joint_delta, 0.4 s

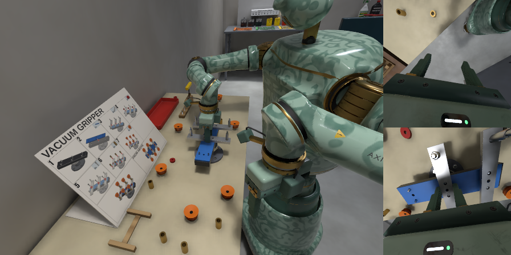R joints 92 20 -86 112 -136 117 78, 403 -33 89, 2 -1 -100, -42 -91 0, 28. L joints 117 82 -92 129 145 -124 13, 362 356 182, 0 -1 -100, -98 -22 0, 74. Torso joints 285. Base. Camera 545 597 566, -10 -83 -55, -98 17 -7

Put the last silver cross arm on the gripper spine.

R502500501500502501497520 B500500500
